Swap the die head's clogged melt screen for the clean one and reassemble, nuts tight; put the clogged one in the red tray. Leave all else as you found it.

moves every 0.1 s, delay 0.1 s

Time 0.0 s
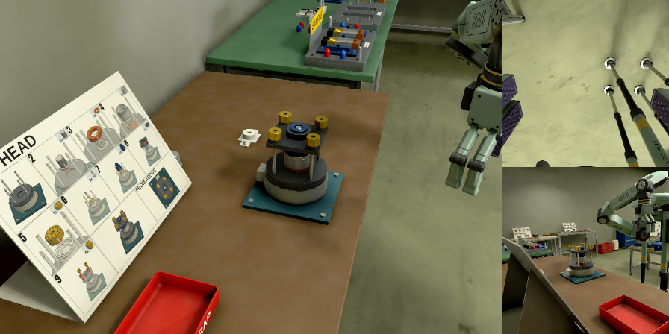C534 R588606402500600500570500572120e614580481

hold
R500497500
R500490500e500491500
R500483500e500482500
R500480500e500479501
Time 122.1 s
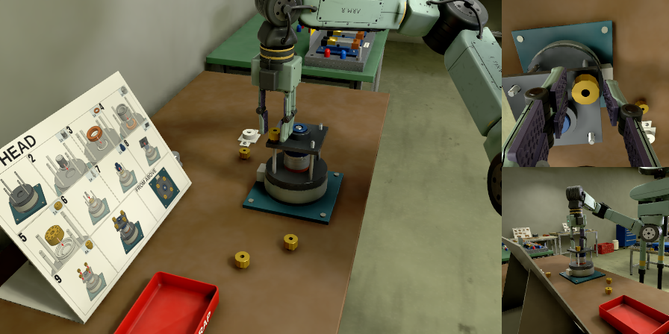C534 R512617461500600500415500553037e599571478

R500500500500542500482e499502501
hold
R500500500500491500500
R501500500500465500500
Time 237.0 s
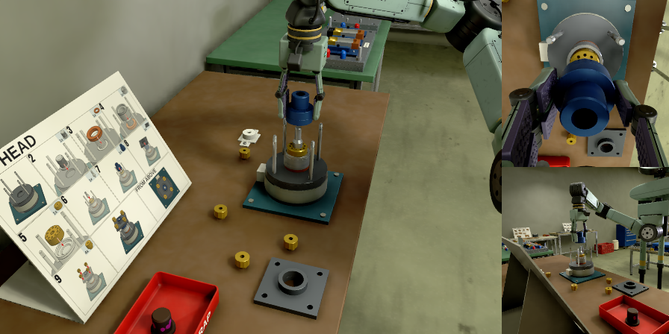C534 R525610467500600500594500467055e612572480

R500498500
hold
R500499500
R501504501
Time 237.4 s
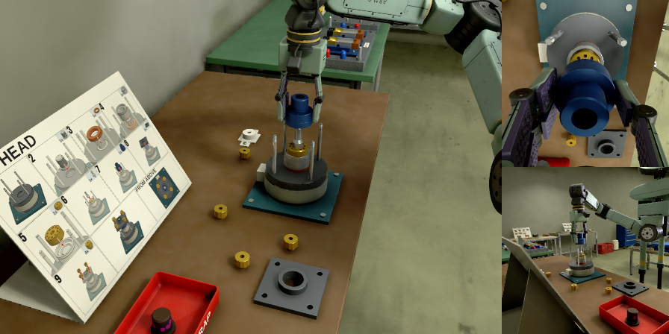C534 R525611467500600500594500467055e612572480

R501510501
R501519501
R501526501
R501525500
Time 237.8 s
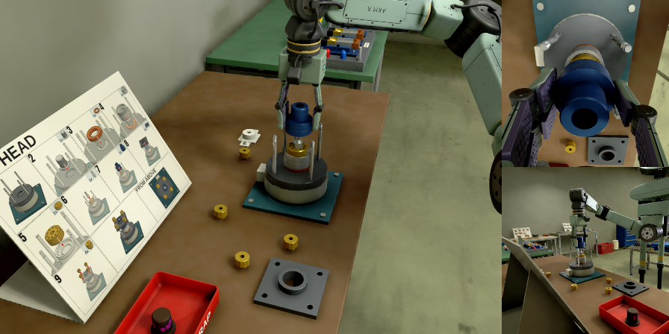C534 R525618468500600500594500467055e612574481

R500520499
R500513499
R500509500
R500506501
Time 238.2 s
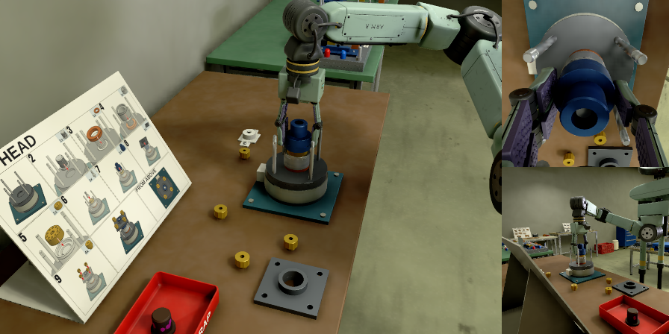C534 R525627467500600500595500467055e613579482

R501506501
R501503500
hold
hold
R500501500500500500514
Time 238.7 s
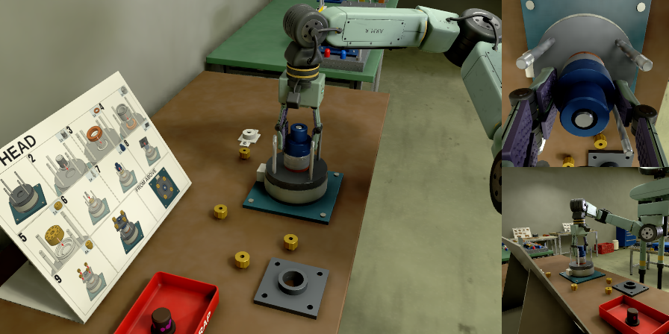C534 R525629468500600500594500467055e613580483

R500501500500500500510
hold
hold
R500498500
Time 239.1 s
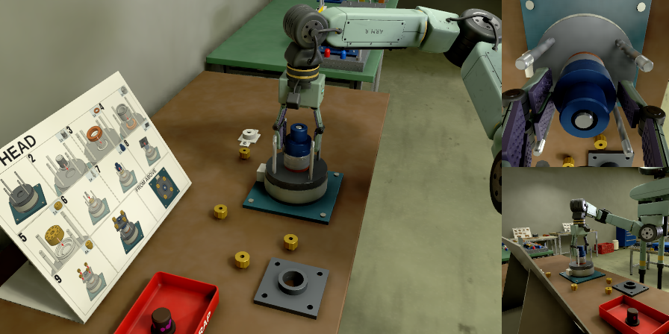C534 R525629468500600500594500467065e613580483

R500490500
R499480499
R499469499
R499461499
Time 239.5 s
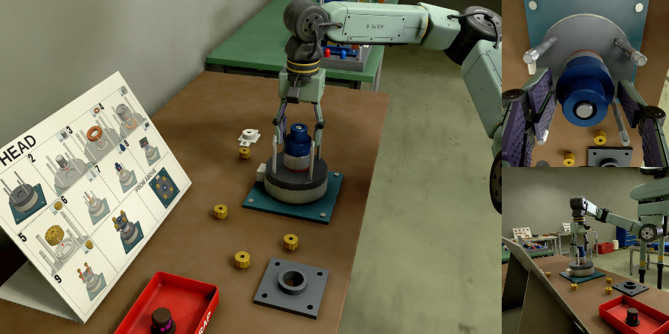C534 R525623468500600500594500467065e613576482

R499466494
R499476485500500500508
R498488469
R496498455e487486493
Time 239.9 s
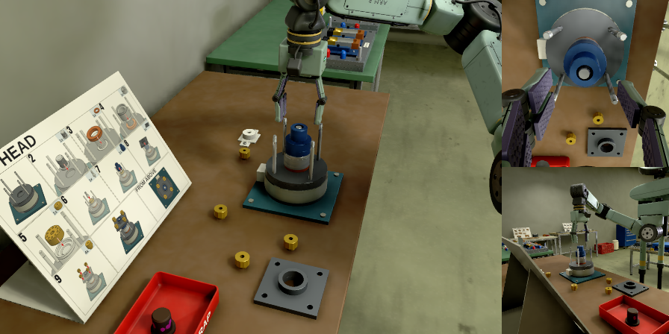C534 R524611465499600500594501467066e611572480

R495506450e483491495
R495511448e475506501
R495515448e471510501
R495517451e473502496
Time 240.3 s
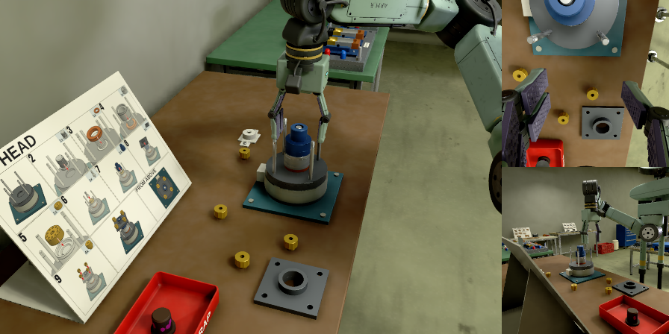C534 R522612443500600501594501467073e603569478

R496519451e469507497
R496521451499500500500e465513498
R495523453e465509494
R496525454e463512492
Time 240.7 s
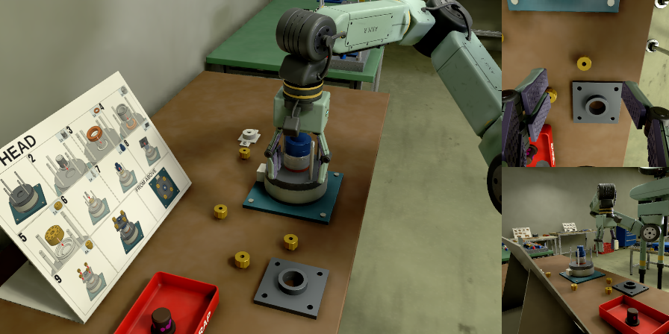C534 R519620422500600501594500467073e589572477

R497528456e461519492
R496532459e463517490
R496537466
R497539473
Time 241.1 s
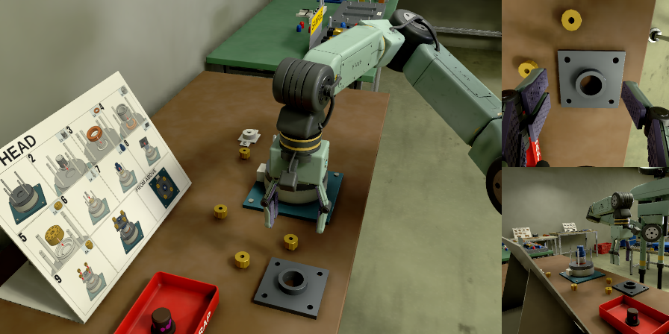C534 R517633403500600500594500467073e573578474

R499534484
R499524494
R500513499
hold
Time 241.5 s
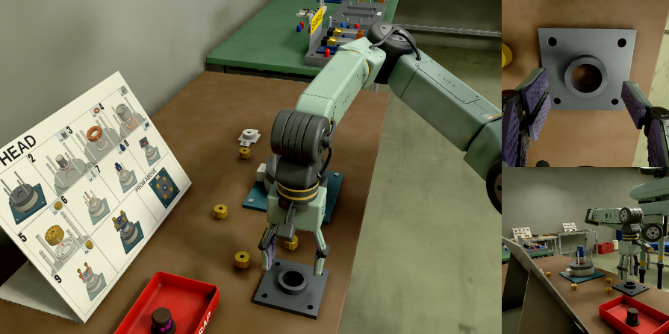C534 R516647395500600500594500467073e565583471

R500500501
hold
hold
hold
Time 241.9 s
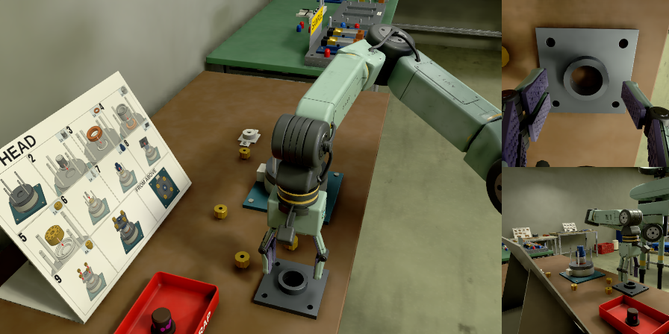C534 R516648395500600500594500467073e565583471

R500507500500500500489
R501514500
R501514499
R500511499
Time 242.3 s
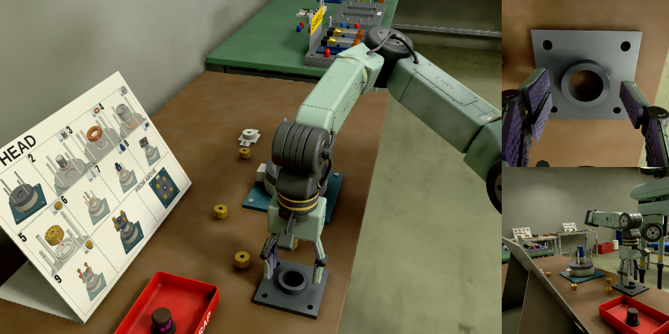C534 R516652395500600500594500467066e565585472

R501509500
R500507500
R500504500
hold
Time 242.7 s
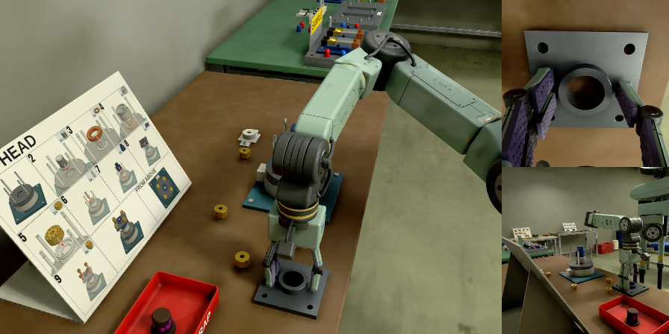C534 R516655395500600500594500467062e564586472

hold
hold
R500500500500500500478
hold
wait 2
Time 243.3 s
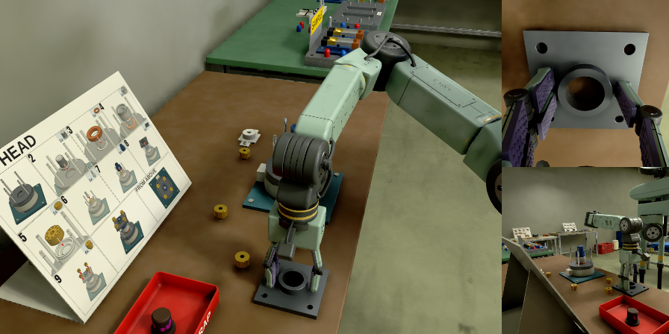C534 R516656395500600500594500467055e564586472

hold
hold
hold
hold
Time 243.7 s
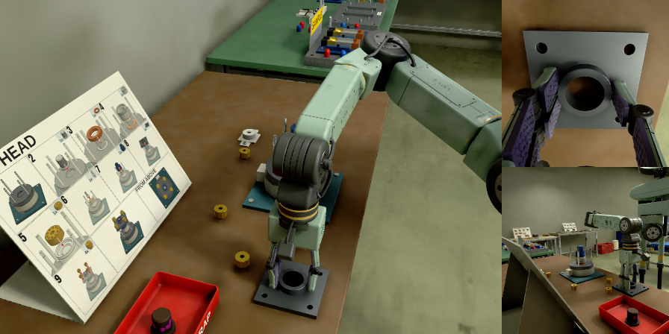C534 R516656395500600500594500467051e564586472

R500497500
R500492500
R500485500
R500477500
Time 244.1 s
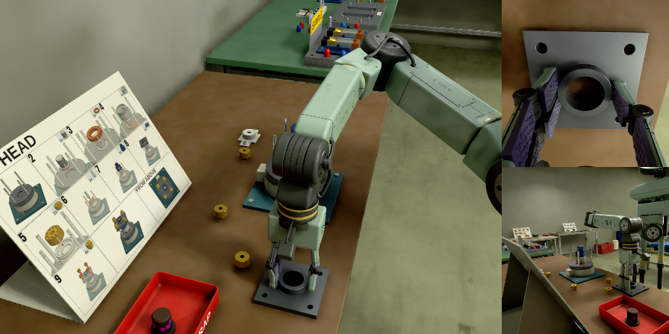C534 R516655395500600500594500467051e564586472

R500472500
R500475500
R500483500
R500492500
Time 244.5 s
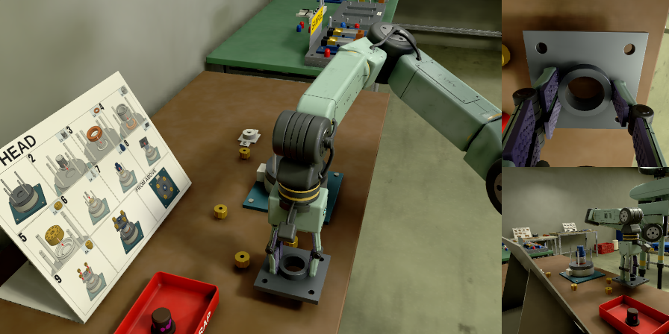C534 R516646395500600500594500467050e565582471

hold
hold
R500489500
R500479502
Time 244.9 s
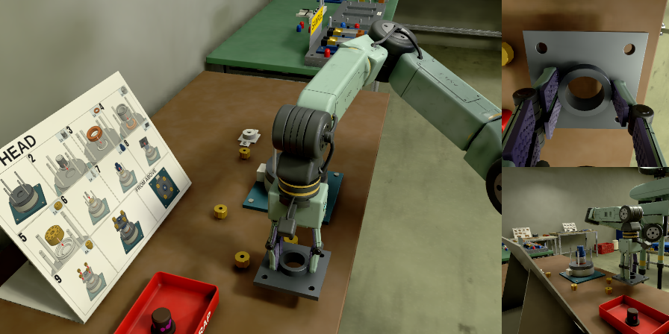C534 R516644395500600500594500467050e566581471

R501467508
R502460515
R503456525
R503456535
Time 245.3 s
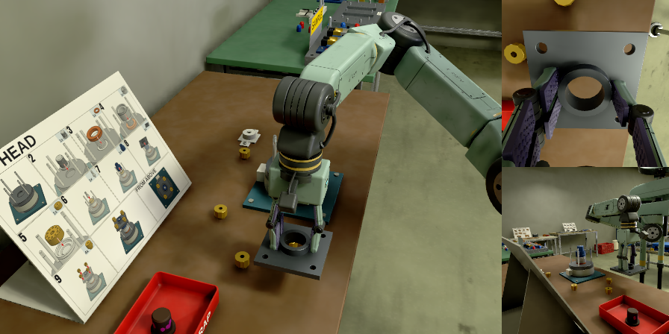C534 R517633398500600500594500467050e570577472

R504461543
R504467549
R505473552
R505478554
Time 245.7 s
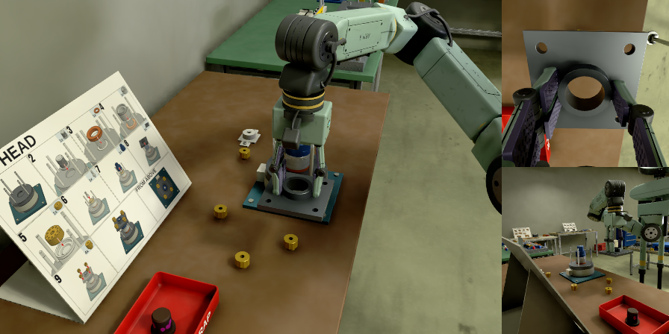C534 R519617416499600500594500467050e583575477

R505482555
R505485555500501500500e534495505
R506487557e534493503
R506489556e526500504
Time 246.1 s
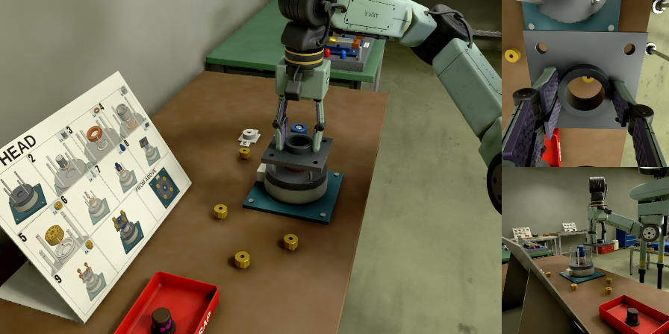C534 R521609439500600499594500467050e597577481

R505492550e519502503
R504496545e520492499
R503499535e516492498
R502501522e508497499
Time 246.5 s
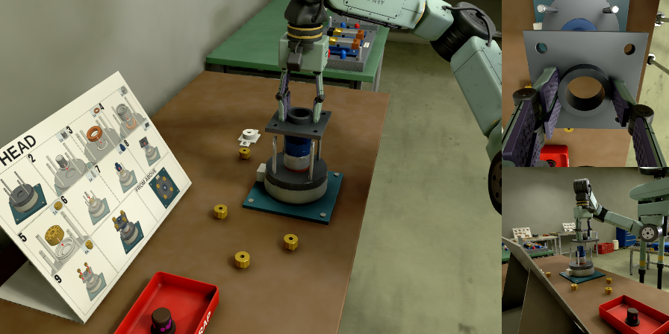C534 R525607464500600499594500466050e609575481

R501506510e504503501
R500509503e502504502
R500505499e500502501
hold
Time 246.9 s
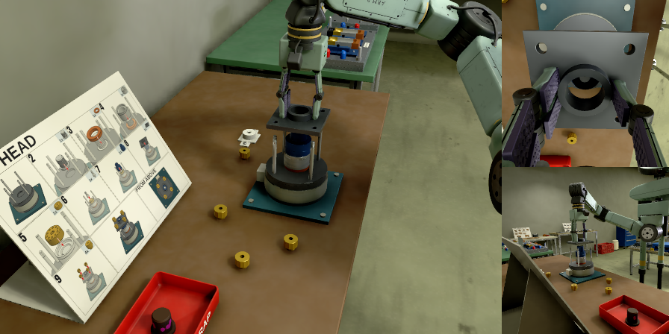C534 R525610468500600499594500466050e610577482

hold
hold
R500499500
R501502501
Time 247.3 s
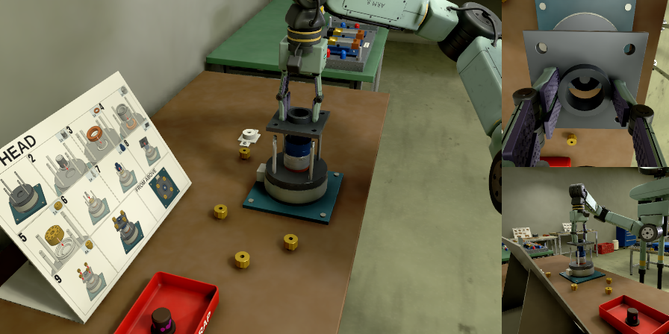C534 R525611467500600500594500466050e610577482

R501505501
R500506500
R500507499
R501506499
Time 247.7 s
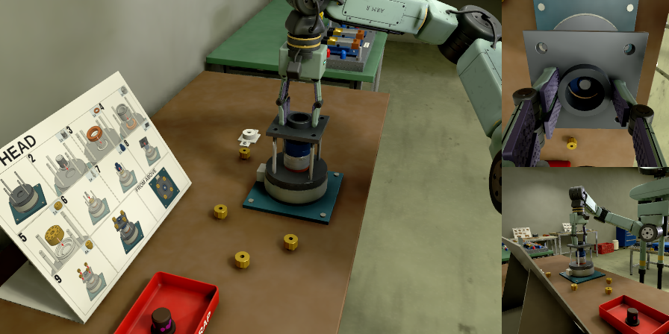C534 R525615468500600500594500466050e611579483

R501502499
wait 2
R500497500
R499498499500499500500
R499499499
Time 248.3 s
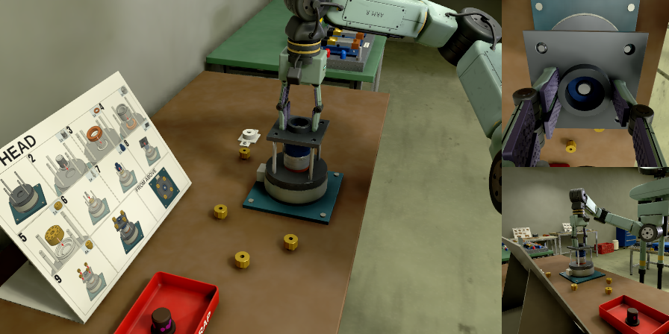C534 R525617468500600500594500466050e611580483

R500500500
hold
R500499500
R500501500
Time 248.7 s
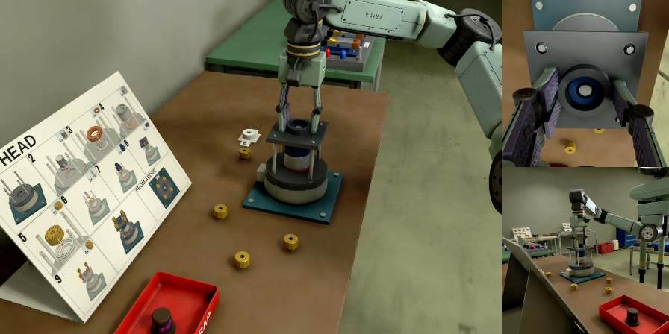C534 R525618468500600500594500467050e611580483

R500504500
R500504500
R500503499
hold
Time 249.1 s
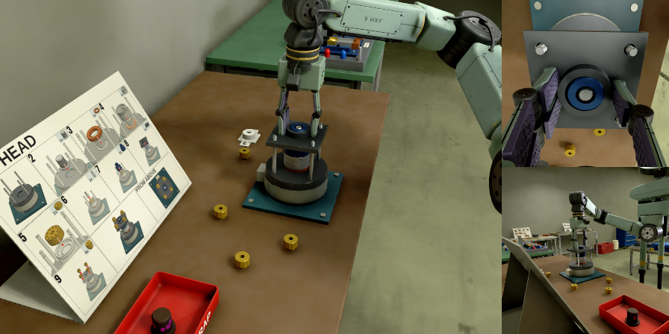C534 R525620468500600500594500467050e611582484

R501499500
hold
hold
R500502500500500500514
R500502500500500500510
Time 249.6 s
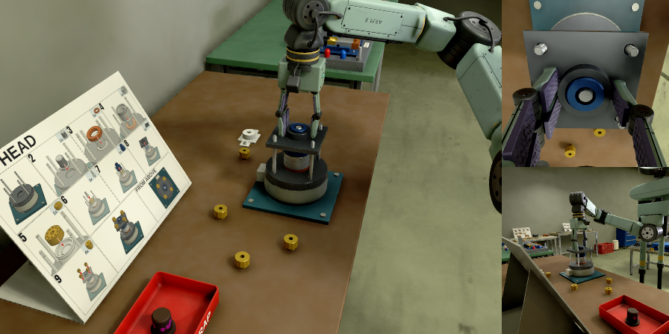C534 R525621468500600500594500467051e611582484

hold
hold
R500495500
R500487500
